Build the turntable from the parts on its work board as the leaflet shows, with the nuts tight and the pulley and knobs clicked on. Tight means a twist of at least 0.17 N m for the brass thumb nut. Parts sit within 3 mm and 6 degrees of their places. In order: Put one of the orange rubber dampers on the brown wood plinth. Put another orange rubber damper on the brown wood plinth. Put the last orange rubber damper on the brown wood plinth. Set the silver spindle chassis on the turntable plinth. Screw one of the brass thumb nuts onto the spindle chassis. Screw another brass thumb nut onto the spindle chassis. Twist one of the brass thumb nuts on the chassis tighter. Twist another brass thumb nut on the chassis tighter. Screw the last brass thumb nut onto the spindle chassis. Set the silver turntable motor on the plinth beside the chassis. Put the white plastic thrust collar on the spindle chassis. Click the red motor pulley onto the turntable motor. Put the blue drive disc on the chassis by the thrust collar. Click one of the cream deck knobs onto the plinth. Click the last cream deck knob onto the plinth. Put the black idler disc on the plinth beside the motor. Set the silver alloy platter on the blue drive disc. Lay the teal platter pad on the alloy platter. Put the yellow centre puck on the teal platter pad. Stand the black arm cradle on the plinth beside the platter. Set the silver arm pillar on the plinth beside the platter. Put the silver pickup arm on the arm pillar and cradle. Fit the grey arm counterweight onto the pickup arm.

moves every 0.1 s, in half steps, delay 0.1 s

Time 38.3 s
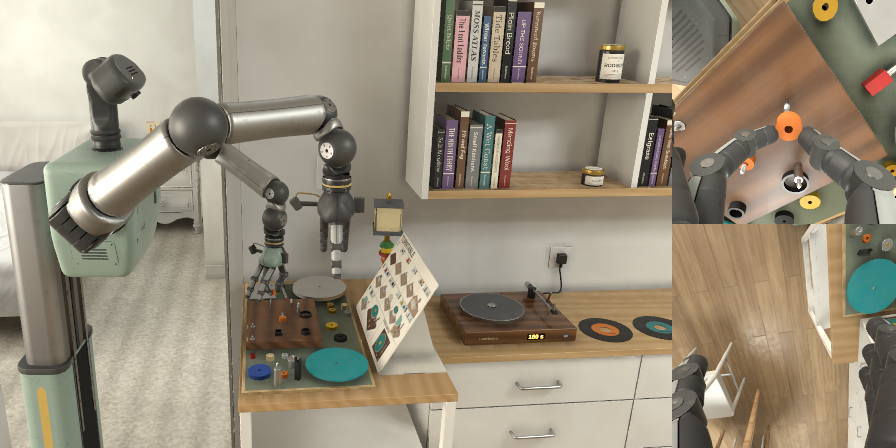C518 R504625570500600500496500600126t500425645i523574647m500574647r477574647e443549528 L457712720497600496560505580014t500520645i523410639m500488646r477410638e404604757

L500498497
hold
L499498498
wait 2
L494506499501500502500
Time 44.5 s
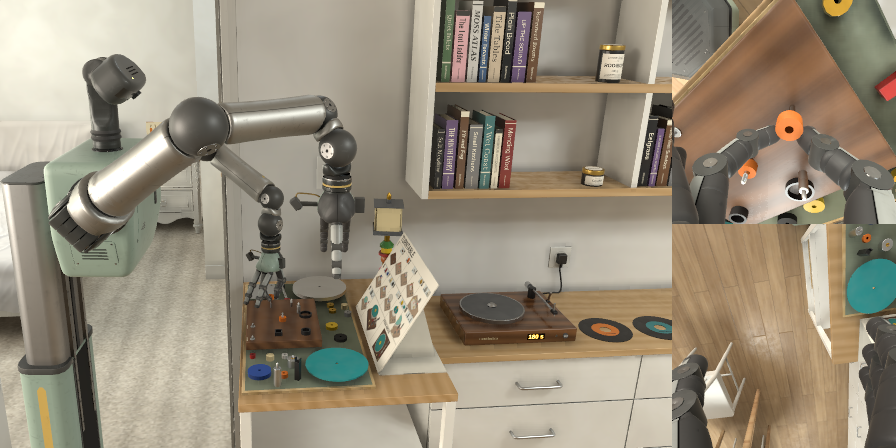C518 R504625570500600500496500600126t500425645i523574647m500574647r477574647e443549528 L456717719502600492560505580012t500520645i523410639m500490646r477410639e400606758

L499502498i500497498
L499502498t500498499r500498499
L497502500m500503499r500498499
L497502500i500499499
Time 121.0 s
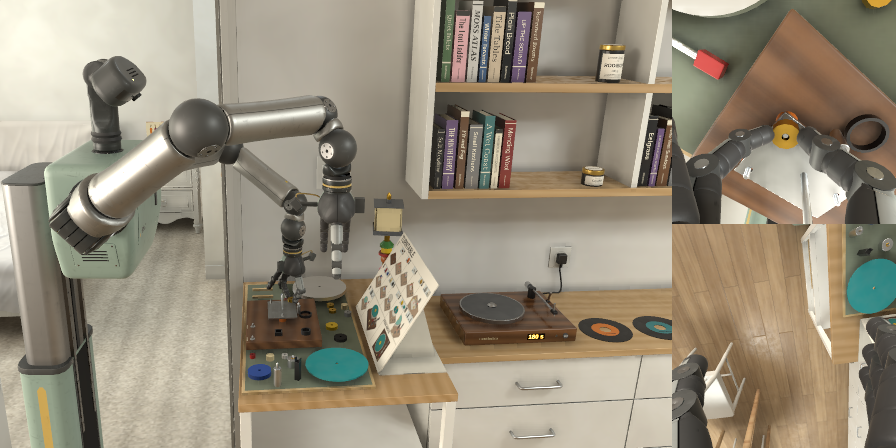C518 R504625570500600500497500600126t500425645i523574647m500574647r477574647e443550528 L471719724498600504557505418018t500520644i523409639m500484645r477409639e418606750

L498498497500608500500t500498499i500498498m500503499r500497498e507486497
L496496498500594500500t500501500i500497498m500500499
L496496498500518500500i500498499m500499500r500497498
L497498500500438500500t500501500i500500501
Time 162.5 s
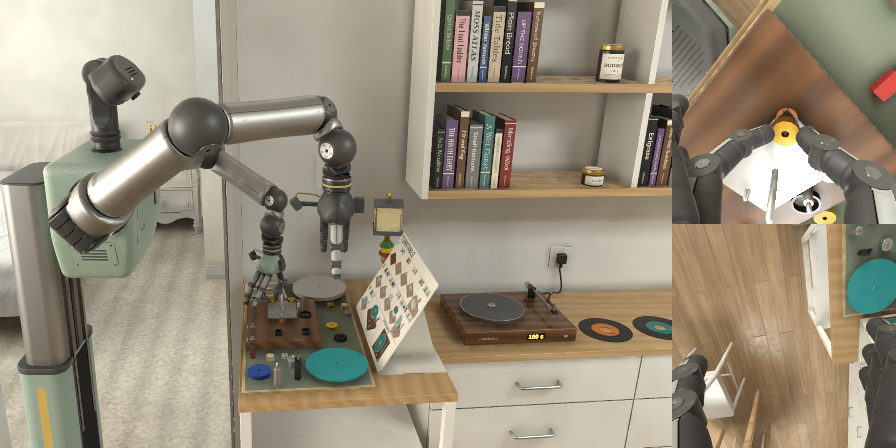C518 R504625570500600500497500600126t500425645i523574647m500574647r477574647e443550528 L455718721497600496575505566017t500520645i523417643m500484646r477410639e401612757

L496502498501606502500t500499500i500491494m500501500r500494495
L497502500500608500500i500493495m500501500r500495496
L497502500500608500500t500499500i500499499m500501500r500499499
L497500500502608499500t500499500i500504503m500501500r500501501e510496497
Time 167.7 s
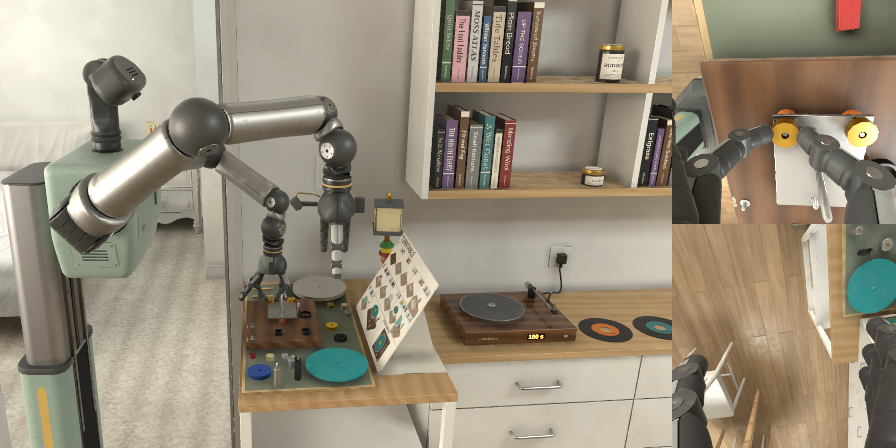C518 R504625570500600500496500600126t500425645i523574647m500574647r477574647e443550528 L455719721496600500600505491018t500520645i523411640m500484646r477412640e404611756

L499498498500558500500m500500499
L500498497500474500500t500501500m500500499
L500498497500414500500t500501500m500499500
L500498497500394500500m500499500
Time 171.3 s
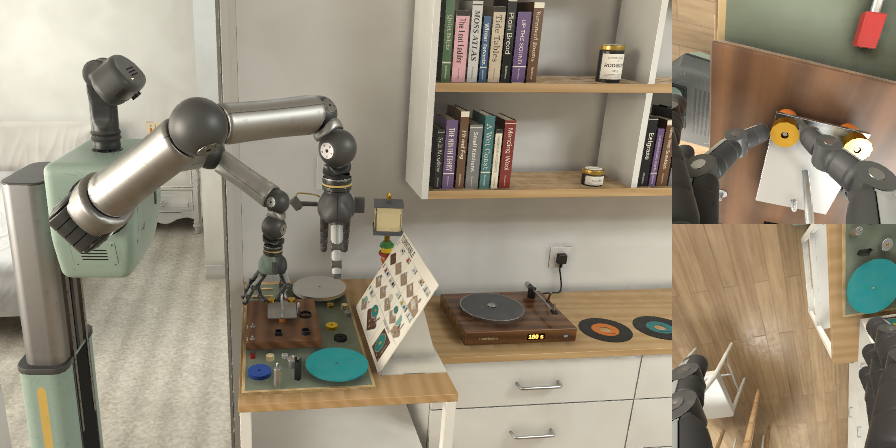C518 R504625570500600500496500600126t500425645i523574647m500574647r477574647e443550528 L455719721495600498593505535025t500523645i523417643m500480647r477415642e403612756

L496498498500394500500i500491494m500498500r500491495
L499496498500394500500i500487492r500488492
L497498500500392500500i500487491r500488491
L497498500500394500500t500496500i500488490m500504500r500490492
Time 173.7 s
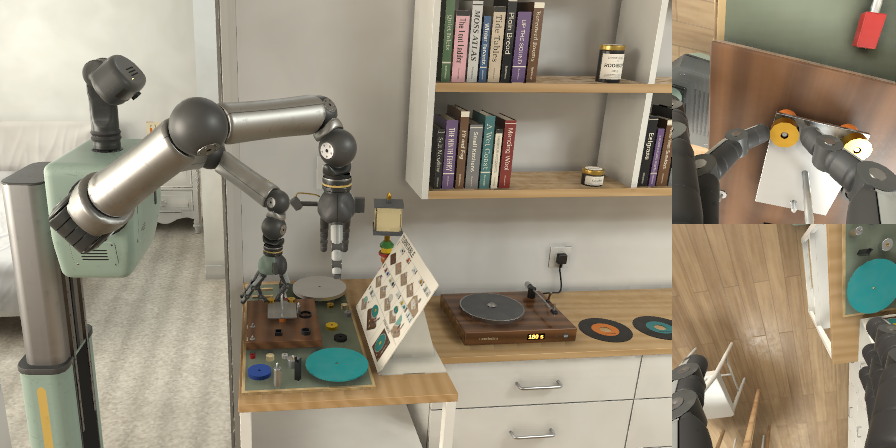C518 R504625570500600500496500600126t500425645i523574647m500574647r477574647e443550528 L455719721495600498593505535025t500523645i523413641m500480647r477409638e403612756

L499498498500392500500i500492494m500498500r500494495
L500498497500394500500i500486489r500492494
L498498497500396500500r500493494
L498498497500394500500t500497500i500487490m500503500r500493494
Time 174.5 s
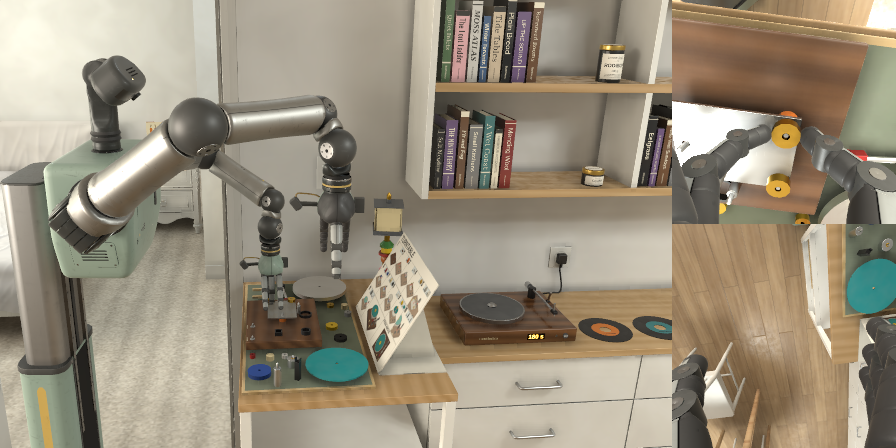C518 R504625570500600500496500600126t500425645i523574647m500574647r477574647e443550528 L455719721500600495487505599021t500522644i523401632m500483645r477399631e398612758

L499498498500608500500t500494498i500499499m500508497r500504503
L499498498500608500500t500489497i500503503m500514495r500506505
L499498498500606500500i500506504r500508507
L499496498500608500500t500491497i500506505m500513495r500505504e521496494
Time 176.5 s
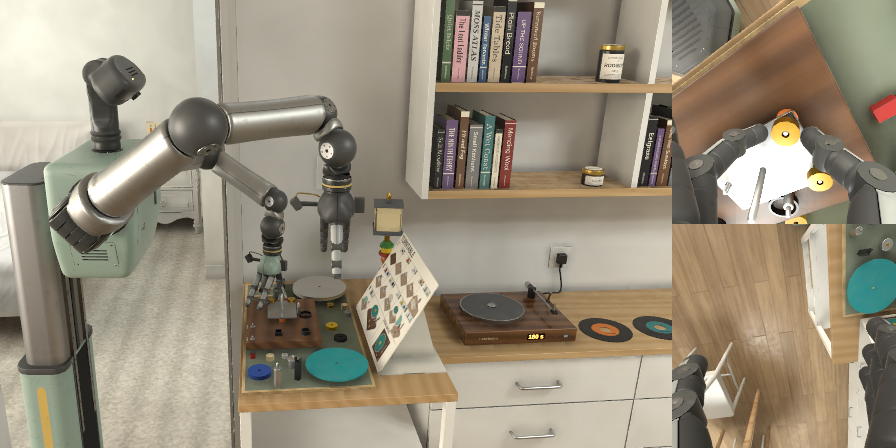C518 R504625570500600500496500600126t500425645i523574647m500574647r477574647e443550528 L455719721498600495540505592026t500523645i523405636m500479646r477404635e401612757

L497498500500394500500t500498500m500504499
L497498500500416500500t500495499i500498498m500509498r500499499
L496498498500460500500t500491497i500506505m500513495r500503503
L499498498t500490497i500506505m500515495r500507505
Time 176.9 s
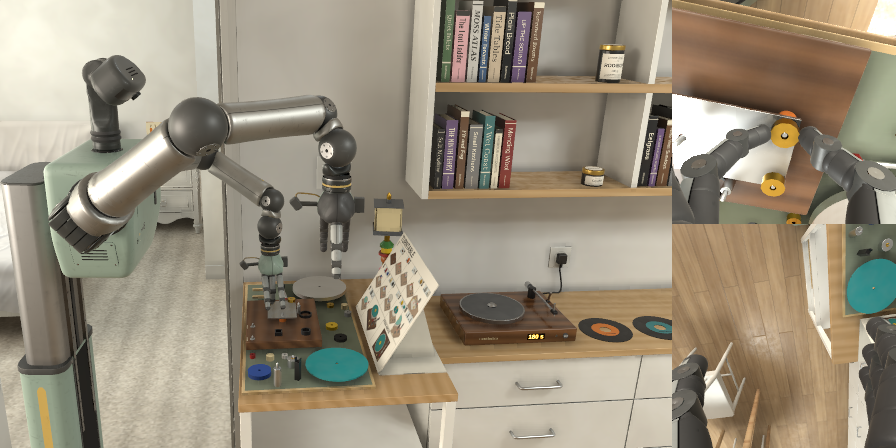C518 R504625570500600500496500600126t500425645i523574647m500574647r477574647e443550528 L455719721501600495474505597020t500521644i523400631m500483646r477400632e398613758

Lt500490497i500506505r500507506
Li500507505r500506505
L499498498502524499500i500507504r500507504
L498498497502566499500t500492497i500507504m500513495r500505503e515498496
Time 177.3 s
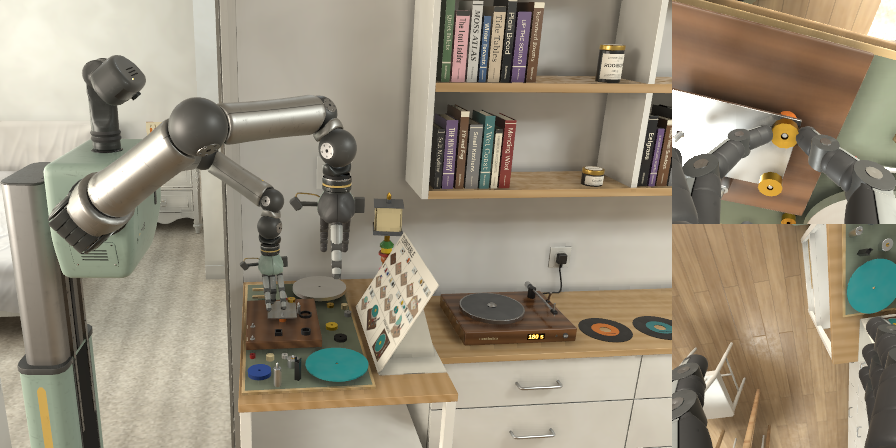C518 R504625570500600500497500600126t500425645i523574647m500574647r477574647e443550528 L455719721501600495476505597018t500519644i523408638m500483646r477407637e397613758

L498498497500596500500t500493498i500507504m500512496r500502501
L499498496500606500500i500507504m500511496
L498498497500608500500i500507504
L498498497500606500500t500493498m500510497
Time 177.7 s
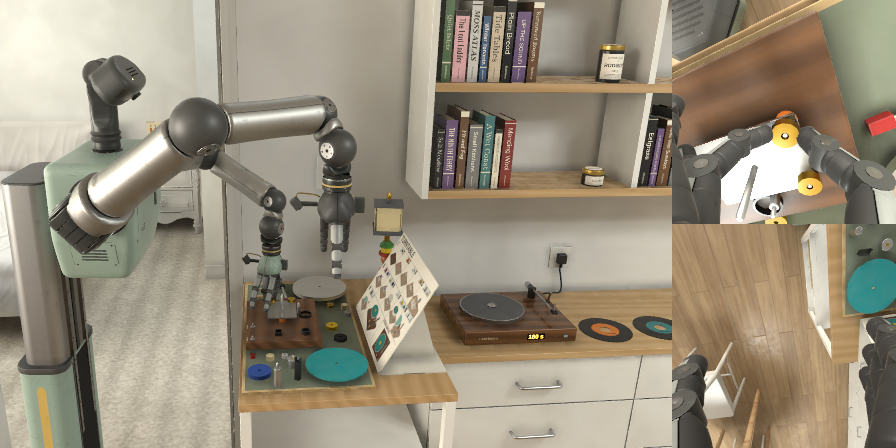C518 R504625570500600500496500600126t500425645i523574647m500574647r477574647e443550528 L455719721498600495544505590018t500520644i523417643m500484646r477416643e400612757

L498498497500608500500t500494498i500504502m500509497e521496494
L498498497502606499500m500508497
L498498497502606499500t500495498
L496498498500608500500m500507498
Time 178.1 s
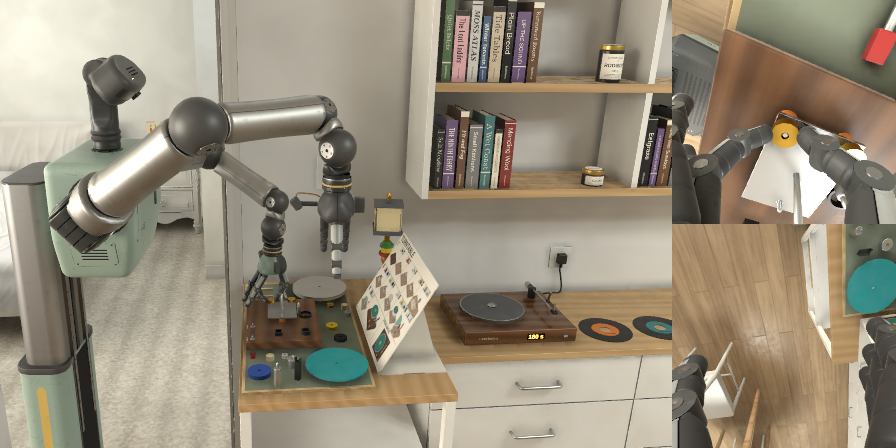C518 R504625570500600500496500600126t500425645i523574647m500574647r477574647e443549528 L455719721496600498595504531018t500520645i523421645m500484646r477416643e402612756

L496498498501608502500t500497499m500504499r500498499
L498496497500606500500t500499500i500499500m500500501r500499500
L498496497500558500500t500501500m500499500
L496496498500474500500e506498498
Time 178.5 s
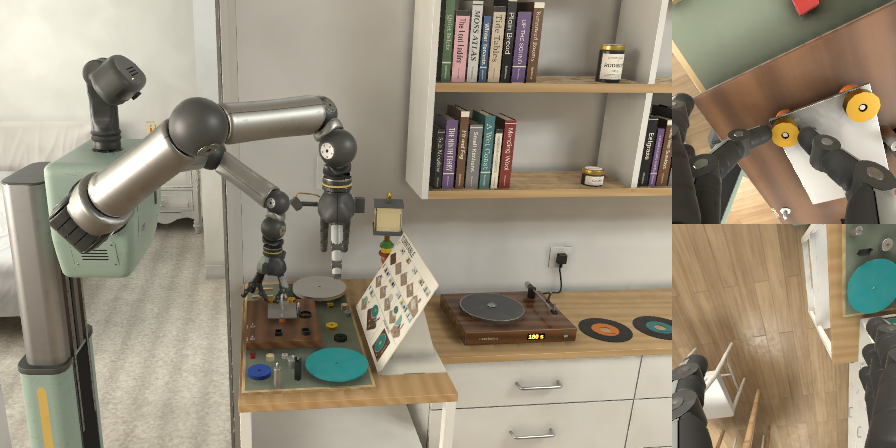C518 R504625570500600500496500600126t500425645i523574647m500574647r477574647e443550528 L455719721495600502590505457020t500521645i523421645m500482646r477415643e404612756

L496498498500414500500t500501500i500501500m500499499r500501500
L499498498502394499500t500501500i500499499m500498500r500499500
L499498498500392500500t500502500i500496498m500497500r500498499
L497498500500392500500r500499500
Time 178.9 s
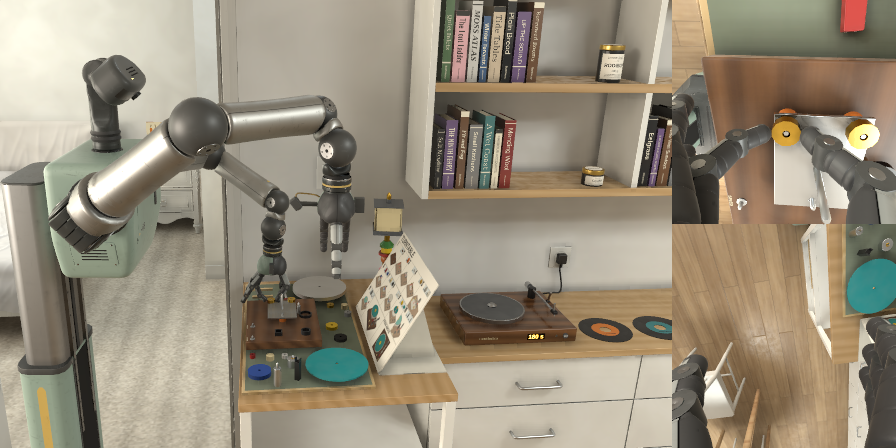C518 R504625570500600500496500600126t500425645i523574647m500574647r477574647e443550528 L455719721495600499599505515024t500523645i523421645m500481646r477415643e403612756

L497498500500392500500r500498499e494498502
L498498497500394500500i500493496m500499500r500494496
L499496496500392500500i500490494r500492494
L498498497500394500500i500490493m500499501r500493495
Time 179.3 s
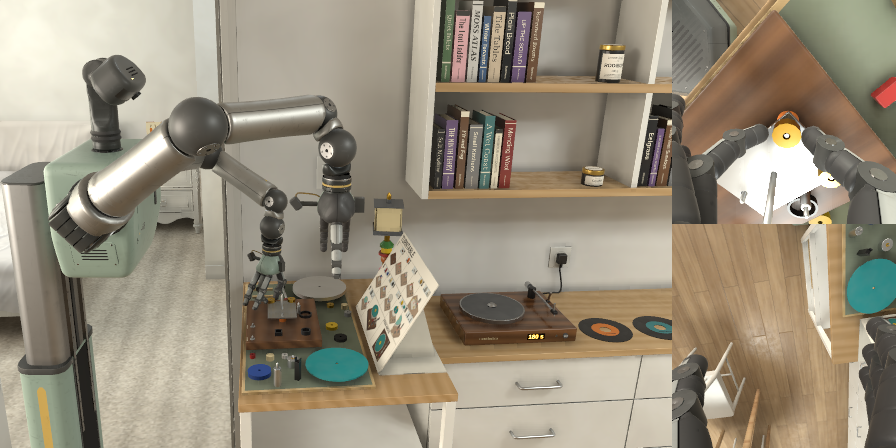C518 R504625570500600500496500600126t500425645i523574647m500574647r477574647e443550528 L454719721497600496557505582027t500524645i523414642m500479646r477411640e401612757

L499498498500394500500t500496500i500486489m500502501r500488490
L499498498500394500500t500498500m500502500
L499498498500418500500t500494498i500495496m500508497r500492493
L499498498500460500500t500491497i500506504m500513495r500499499
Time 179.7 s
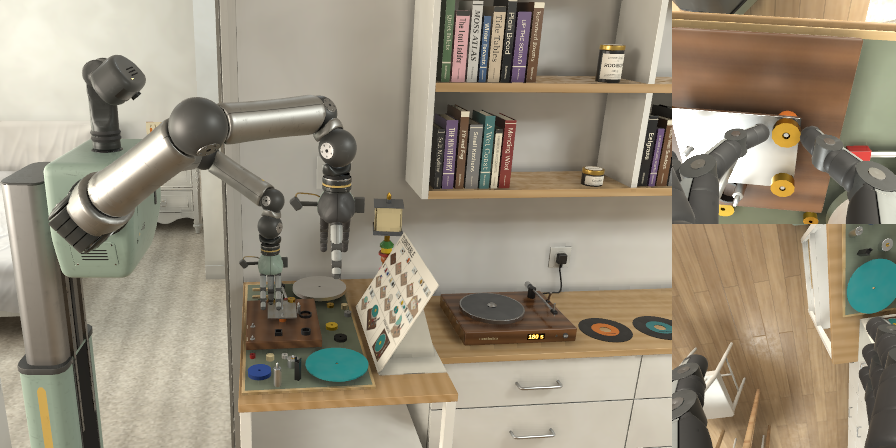C518 R504625570500600500496500600126t500425645i523574647m500574647r477574647e443550528 L455719721501600495483505598024t500523645i523400631m500480646r477403634e398613758

Lt500490497i500506505m500514495r500503502
Lt500490497i500506505r500504503
Lt500490497i500507504m500513496r500504503
L499498498500524500500i500507504
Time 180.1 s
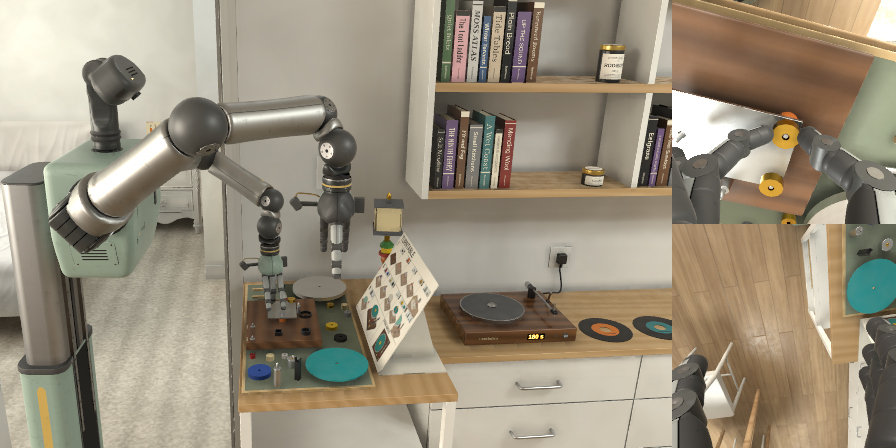C518 R504625570500600500496500600126t500425645i523574647m500574647r477574647e443550528 L455719721501600495473505596019t500520644i523406636m500484645r477410639e398613758

L499498498500566500500i500507504r500501500e513496497
L499498498502596499500i500507504m500513495
L499498498502606499500
L499498498500608500500t500492498i500506503m500512496
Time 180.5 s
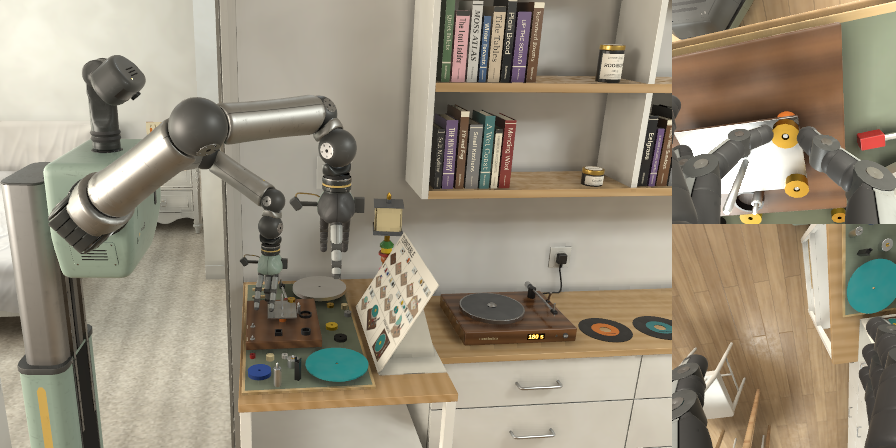C518 R504625570500600500496500600126t500425645i523574647m500574647r477574647e443550528 L454719721499600495524505597019t500520644i523415641m500484646r477414642e399612757

L500496497500608500500i500506503m500511496
L500496497500608500500e521498494
L499498496500606500500m500510496
L499498496502608499500t500496499i500501500m500505499r500498499
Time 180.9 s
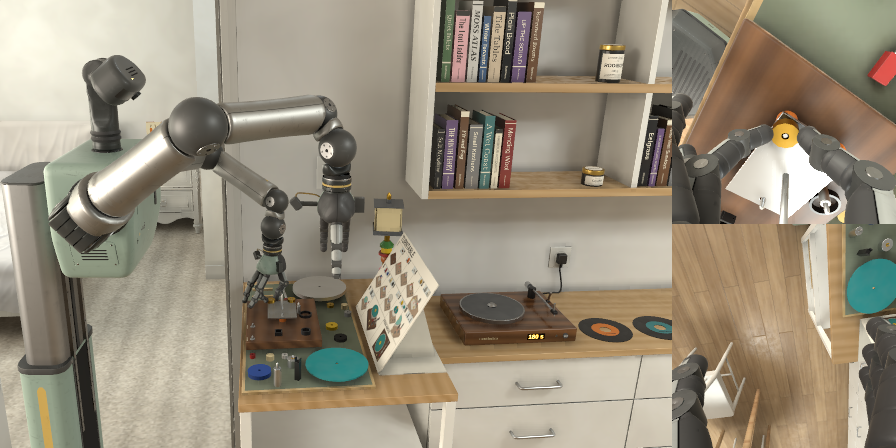C518 R504625570500600500496500600126t500425645i523574647m500574647r477574647e443550528 L455719722496600497586505550019t500520645i523421644m500483646r477416643e402612757

L499498496502608499500t500500499i500498499m500501500r500499500
L499498496500558500500t500501500m500500499
L496498495500474500500t500501500m500500499
L498500497500414500500t500501500r500501500e500500500
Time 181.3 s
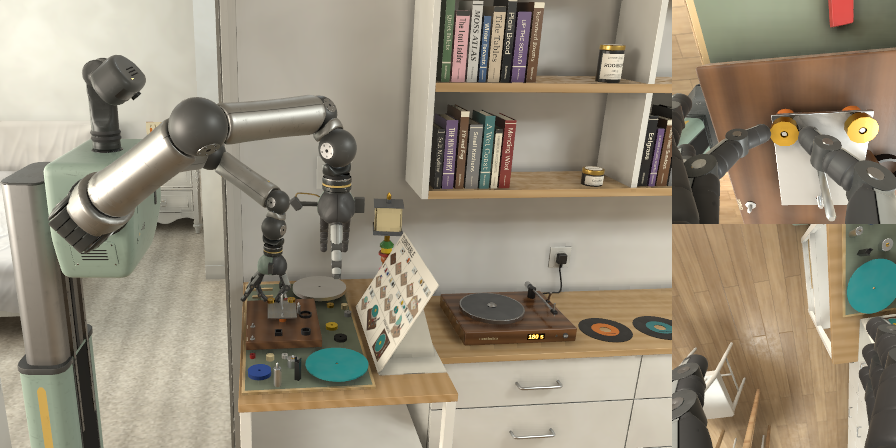C518 R504625570500600500496500600126t500425645i523574647m500574647r477574647e443550528 L455719721495600500600505499022t500521645i523420644m500481646r477416643e404612756

L497500500500394500500t500502500i500498499m500499500r500499500
L498498501500392500500t500503500i500496498m500498501r500498499
L497498500500394500500t500502500i500496498m500498501r500499500
L499496498500392500500t500501500i500494497m500498500r500495497
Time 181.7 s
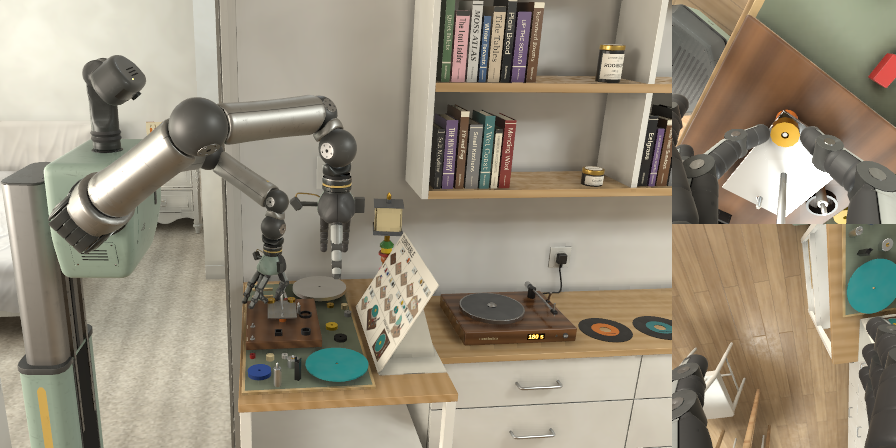C518 R504625570500600500497500600126t500425645i523574647m500574647r477574647e443550528 L455719721497600497572505569025t500524645i523417642m500480646r477414642e402612757

L498498497500392500500i500492495r500493495
L498498497500394500500t500497500i500482488m500502500r500484487e493494503
L499498498500392500500t500498500m500503500
L499496498500418500500t500495498i500493495m500508498r500490492
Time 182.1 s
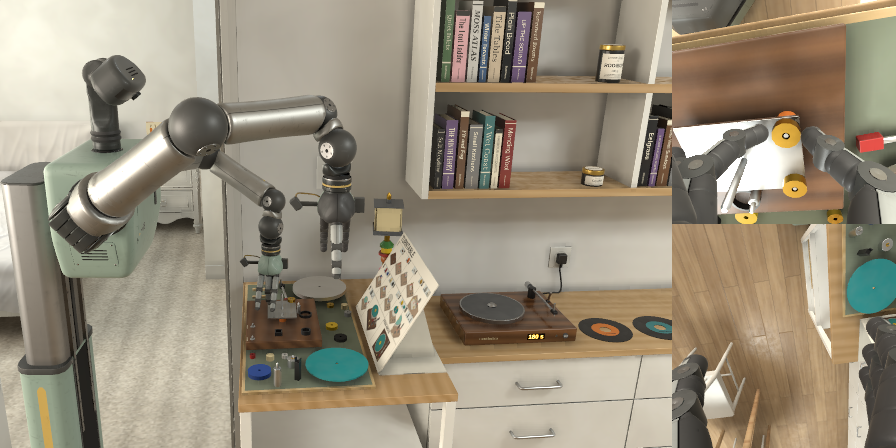C518 R504625570500600500496500600126t500425645i523574647m500574647r477574647e443550528 L455719721500600495500505600025t500523645i523403634m500480646r477407637e399612757

L496498498500460500500t500491497i500503502m500513496r500498498
Lt500489497i500507506m500515495r500503502
Lt500490497i500506505r500505504
Li500504503r500504503
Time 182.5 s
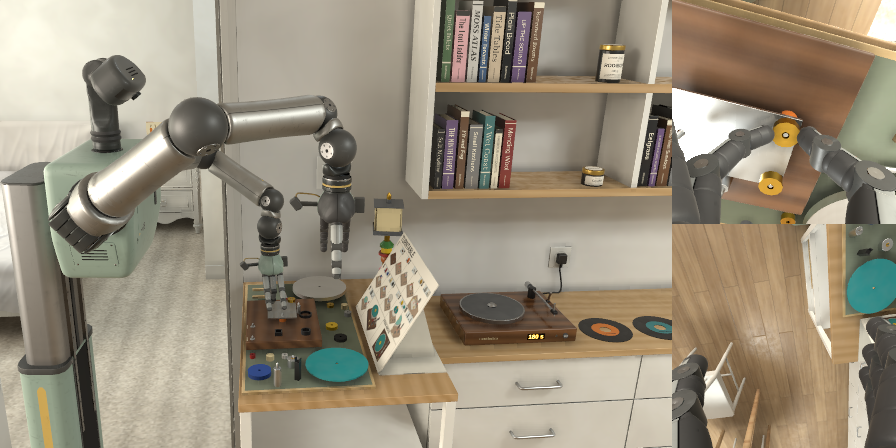C518 R504625570500600500496500600126t500425645i523574647m500574647r477574647e443550528 L455719721501600495473505596018t500520644i523406637m500484645r477408638e398612758

Li500504502
L499502498500502500500i500503502r500501501
Lt500485495i500501500m500522491
Lt500477490m500532483
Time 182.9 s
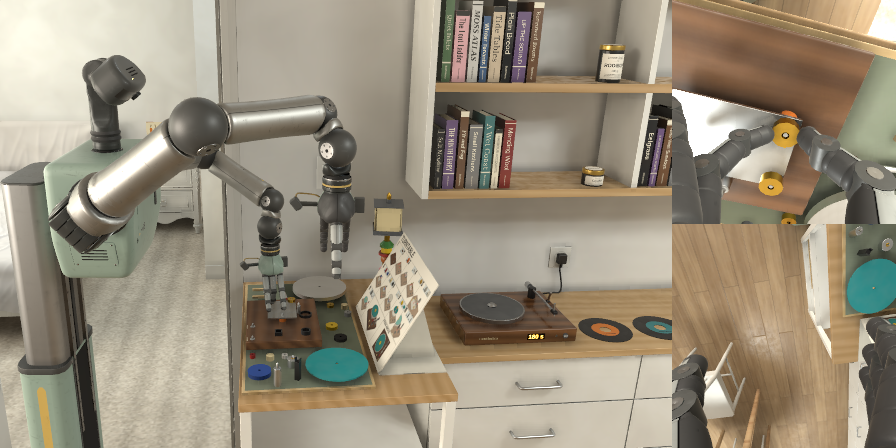C518 R504625570500600500496500600126t500425645i523574647m500574647r477574647e443550528 L455719721501600495473505596018t500520644i523413641m500484645r477410639e398612758

Lm500533482
Lt500477490i500497498
hold
Lt500477489
hold
L498502497500518500500
L498504497500546500500
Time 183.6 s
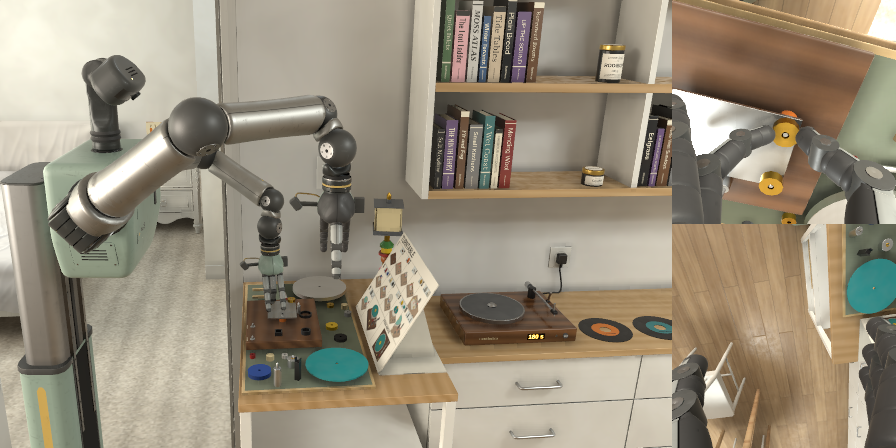C518 R504625570500600500496500600126t500425645i523574647m500574647r477574647e443550528 L455719721501600495473505596016t500519644i523415642m500485645r477412640e398612758

L498504497500564500500
L498504497502570499500
L498502497502570499500
L498502497500572500500
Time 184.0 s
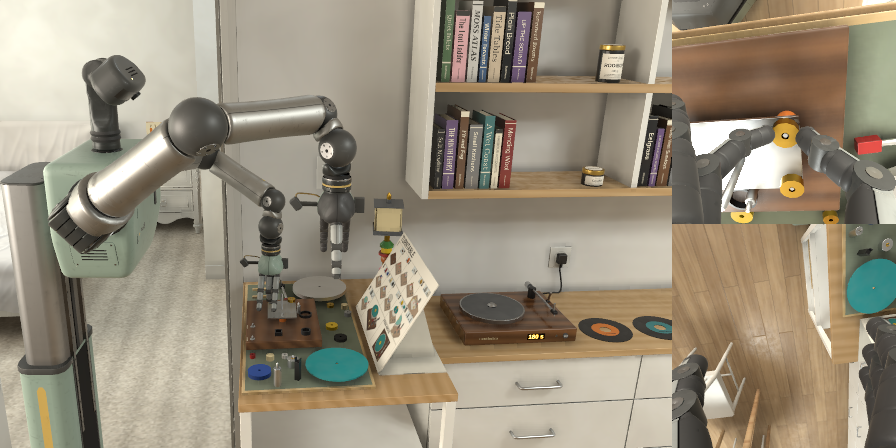C518 R504625570500600500496500600126t500425645i523574647m500574647r477574647e443550528 L455719721500600495514505599016t500519644i523414642m500485645r477412640e399612757

L498504497500572500500
L498504497500572500500
L498502497501556502500
L498502497501530502500
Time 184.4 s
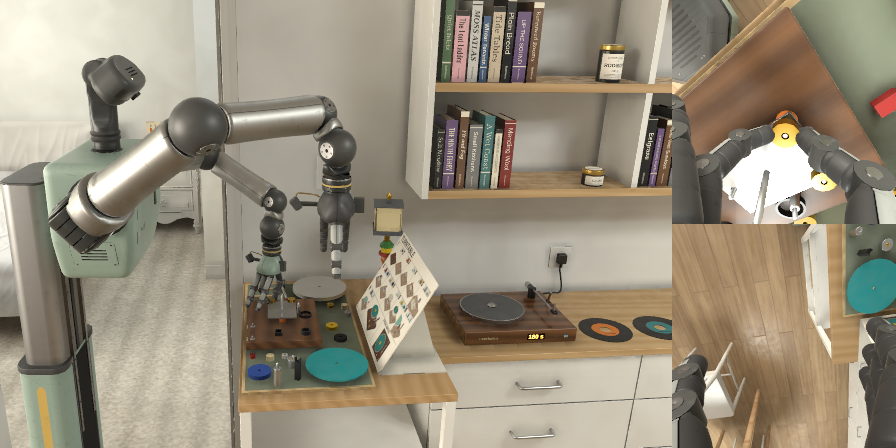C518 R504625570500600500496500600126t500425645i523574647m500574647r477574647e443550528 L455719721497600496561505579016t500519644i523414642m500485645r477412640e400613757

hold
hold
L498502497500542500500e515496496
L498502497500576500500
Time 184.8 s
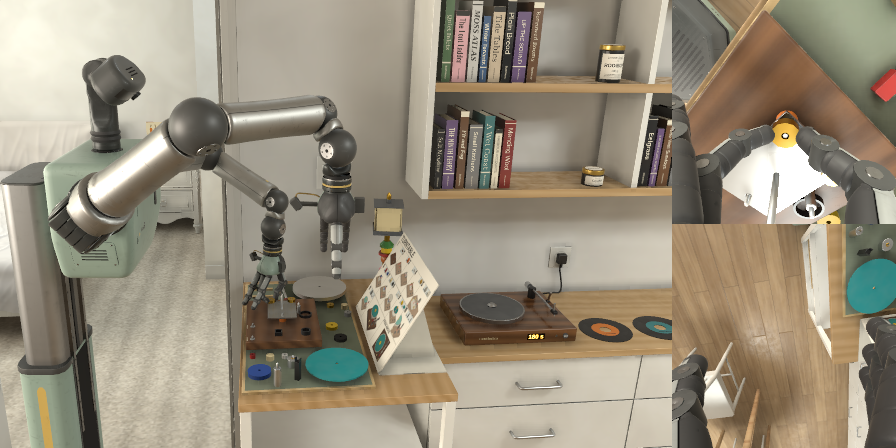C518 R504625570500600500496500600126t500425645i523574647m500574647r477574647e443550528 L455719721496600496570505571017t500519644i523414642m500485645r477412640e401613757

L499502498500560500500
hold
hold
hold
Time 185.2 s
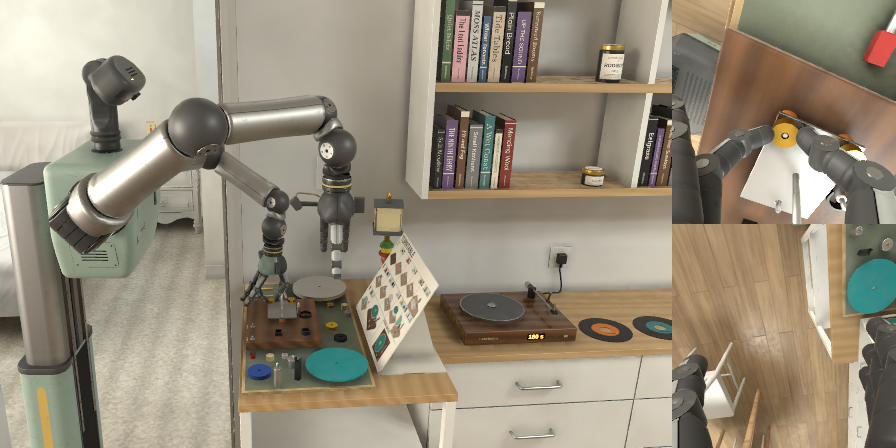C518 R504625570500600500496500600126t500425645i523574647m500574647r477574647e443550528 L455719721495600498590505542017t500519644i523414642m500484645r477412640e403612756

L496504498502544499500
L496504498502578499500
L497502500500562500500
L497502505
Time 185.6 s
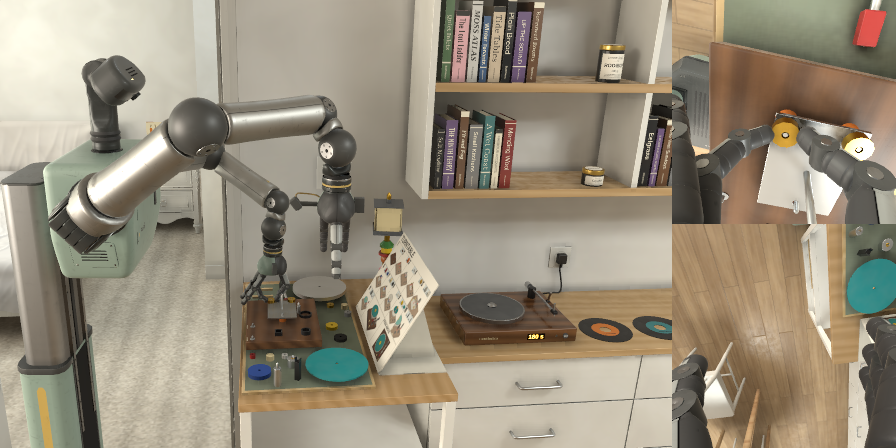C518 R504625570500600500497500600126t500425645i523574647m500574647r477574647e443550528 L455719721495600499599505516016t500519644i523414642m500485645r477412640e404612756

hold
hold
Lt500483493i500498499m500526487r500499500
Lt500494498i500499500m500509497
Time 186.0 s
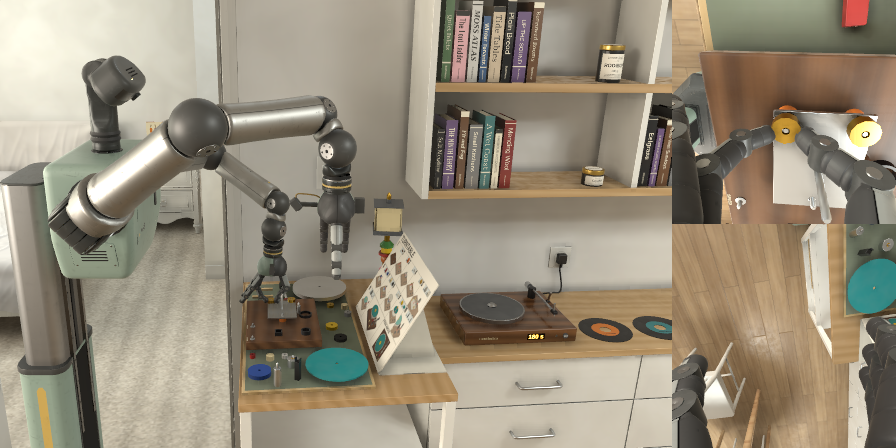C518 R504625570500600500497500600126t500425645i523574647m500574647r477574647e443550528 L455720720495600499600505506015t500518643i523414642m500485645r477412640e404612756

Lt500501500m500500501
Li500501500m500499500
Lr500501501
Lt500501500i500497498m500498500r500499500
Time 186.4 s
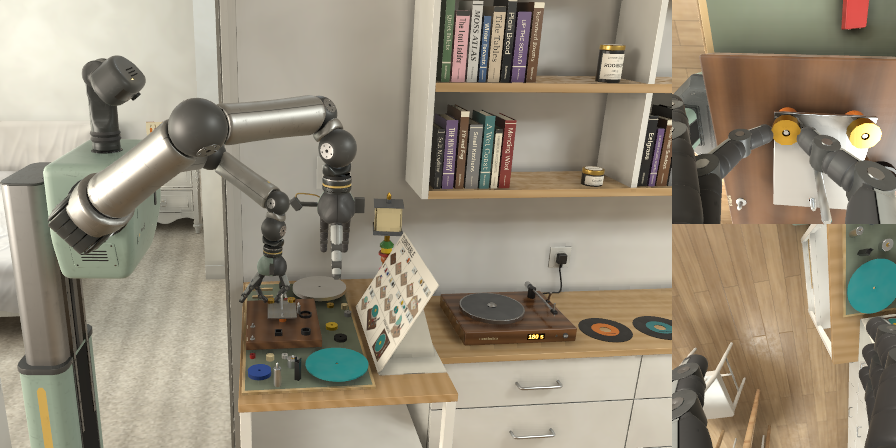C518 R504625570500600500496500600126t500425645i523574647m500574647r477574647e443550528 L455720721495600500600505506018t500520644i523415643m500484646r477411640e404612756

Lt500504500i500493496m500496500r500496498
Lt500503501i500491495m500496501r500493495
Lt500503501i500488491m500496501
Li500493495r500492494
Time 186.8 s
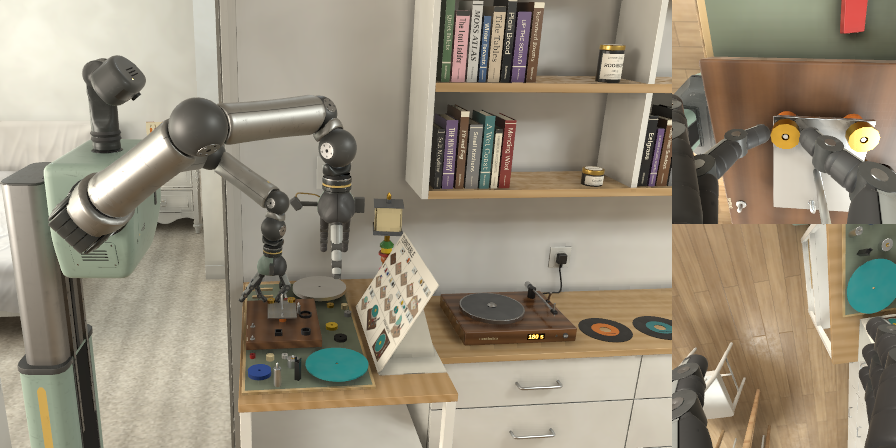C518 R504625570500600500496500600126t500425645i523574647m500574647r477574647e443550528 L455720721495600500600505506024t500522644i523412641m500480646r477408638e404612756

Lm500498500r500494495
Lt500501501i500490492r500495496
Lr500496496
hold
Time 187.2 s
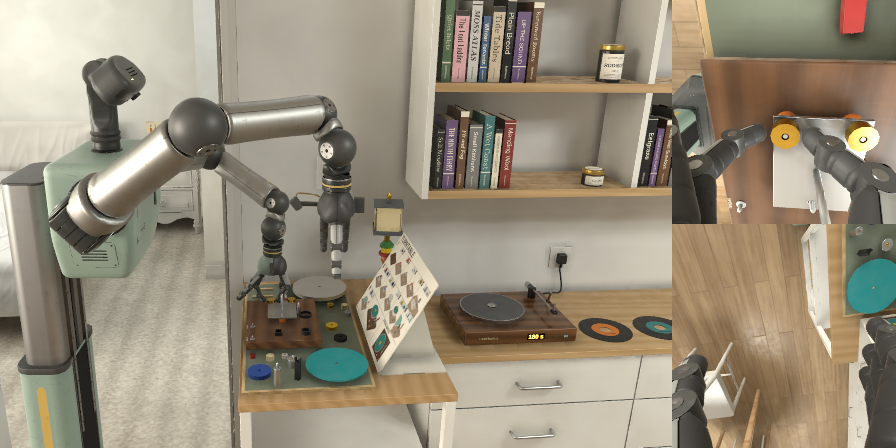C518 R504625570500600500496500600126t500425645i523574647m500574647r477574647e443550528 L455719722495600500600505506029t500524644i523407637m500477646r477401633e403612756

hold
L504478499i500496496
L518456501500498500500r500499499
L552456504500490500500i500496496r500499499
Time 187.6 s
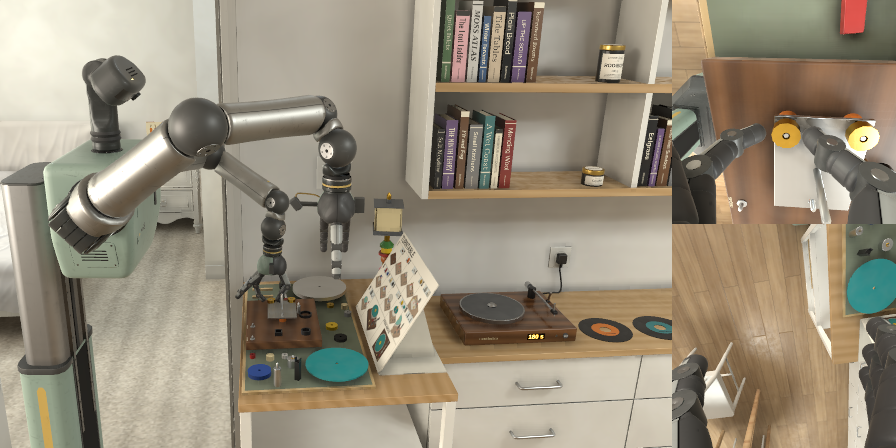C518 R504625570500600500496500600126t500425645i523574647m500574647r477574647e443550528 L455718722495600500600505506030t500525645i523402633m500477646r477399630e403612756

L573476508500482500500i500498498
L566496506500484500500e555502476
L539512504501492502500e539502482
L517520502i500497498
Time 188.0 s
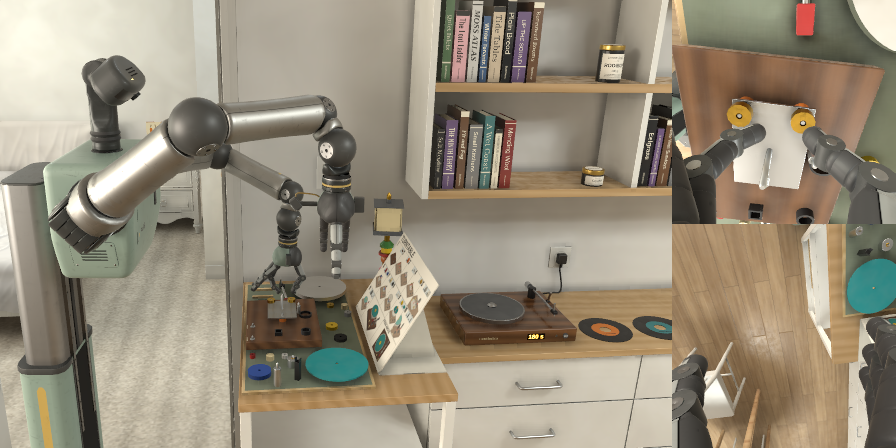C518 R504625570500600500496500600126t500425645i523574647m500574647r477574647e443550528 L468713723495600499599505515030t500525645i523403634m500477646r477398629e411611753

L504522499
L499522498i500496497
L499520498i500495496
L499512498
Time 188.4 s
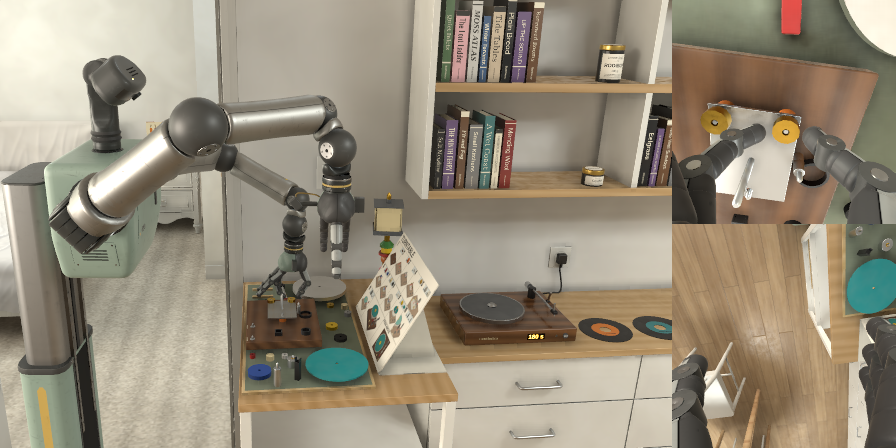C518 R504625570500600500496500600126t500425645i523574647m500574647r477574647e443550528 L470718724495600499599505516030t500525645i523401632m500477646r477398629e414613751

hold
hold
L498498497499498498500
hold
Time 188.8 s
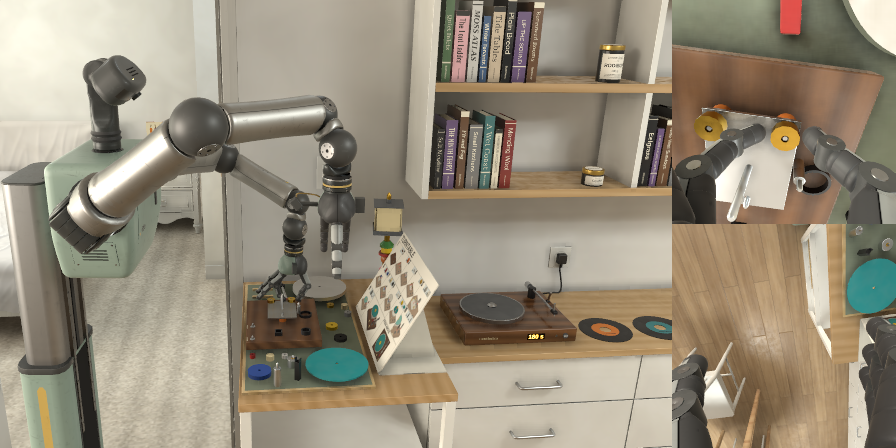C518 R504625570500600500496500600126t500425645i523574647m500574647r477574647e443550528 L470720724495600499599505516030t500525645i523397629m500477646r477398629e415613751

L496498498500500500500
Lt500498500m500501500
L500498497t500496499i500501501m500505499r500500501
L500500497500502500500t500499500i500501500m500501500
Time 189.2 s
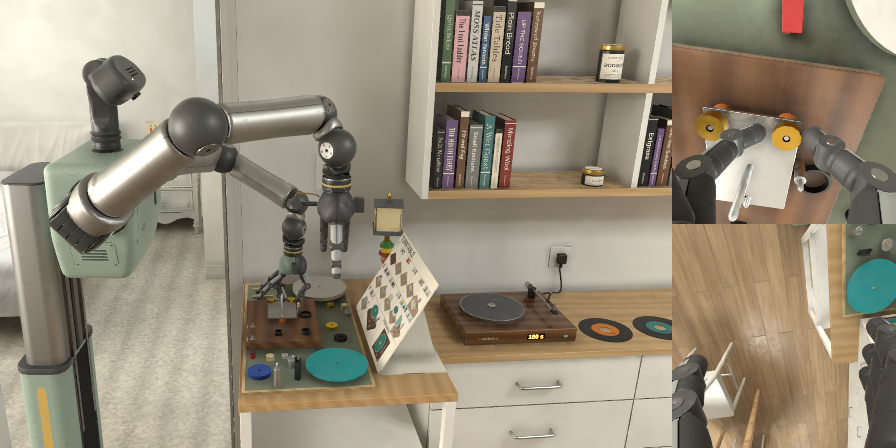C518 R504625570500600500496500600126t500425645i523574647m500574647r477574647e443550528 L470720724495600499598505517030t500525645i523397629m500477646r477398629e414613751

Lt500497500i500500499m500503500
L498500497t500493498i500501501m500509497r500502502
Lt500499500i500499499m500500501r500500499
Lt500497499m500503499r500500499
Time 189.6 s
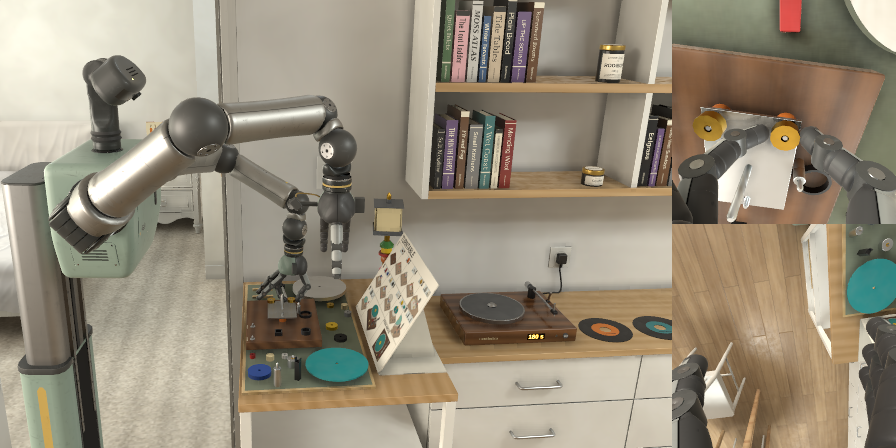C518 R504625570500600500496500600126t500425645i523574647m500574647r477574647e443550528 L471720723495600499599505516022t500521645i523398629m500481646r477398630e415614751

Lt500492498i500505504m500511497r500503503
Lt500486495i500506505m500520492r500505504
Lt500488496i500506505m500517493r500506505
Lt500486495i500506505m500519492r500508506
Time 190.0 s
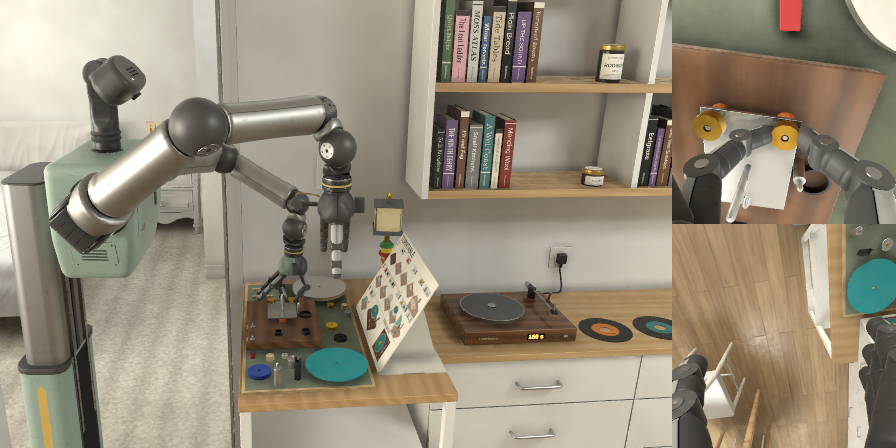C518 R504625570500600500496500600126t500425645i523574647m500574647r477574647e443550528 L471720723495600499599505516015t500518644i523401632m500485645r477399631e415614751

Lt500479490i500507505m500530484r500505503
L496500498t500477489i500507504m500532482r500502501
Lt500478490i500507504m500531483
Lt500479490i500507504m500530483r500498499
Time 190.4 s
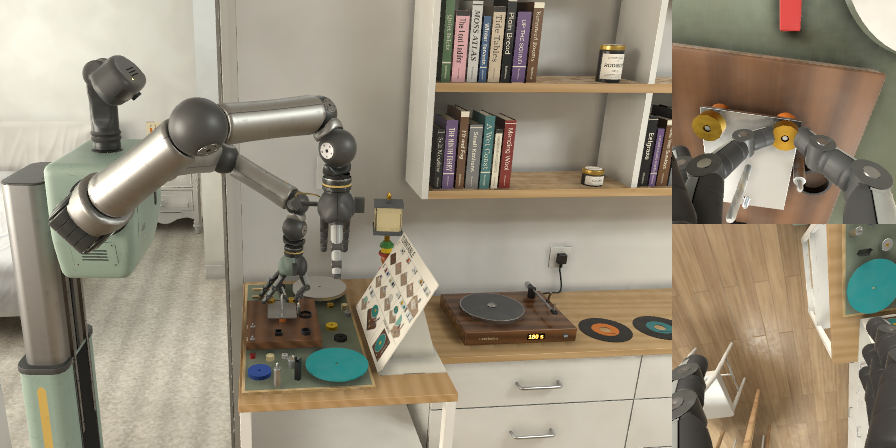C518 R504625570500600500496500600126t500425645i523574647m500574647r477574647e443550528 L471720723495600499599505516010t500516643i523409638m500488644r477413641e415614751

Li500506504
Li500506503
Li500507503
L496498498500504500500
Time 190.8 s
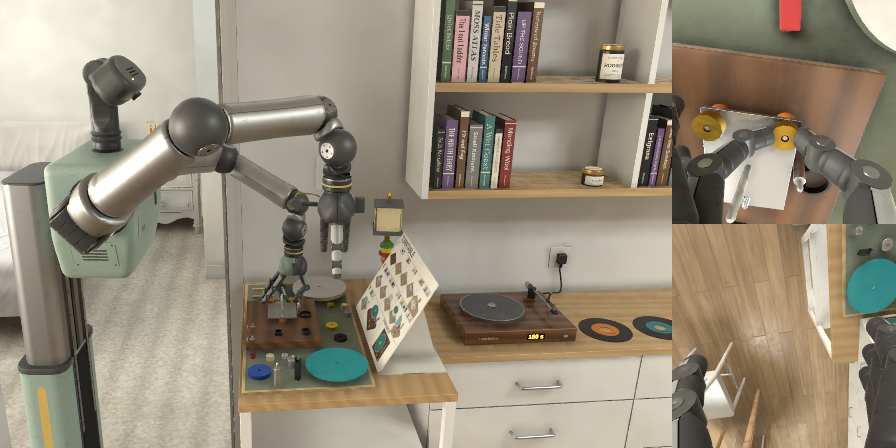C518 R504625570500600500496500600126t500425645i523574647m500574647r477574647e443550528 L471720723495600499599505516010t500516643i523417642m500488644r477412641e415614751

L498498497500520500500i500503502
L499500498502540499500
L498498497502552499500i500501501
L498498497500556500500
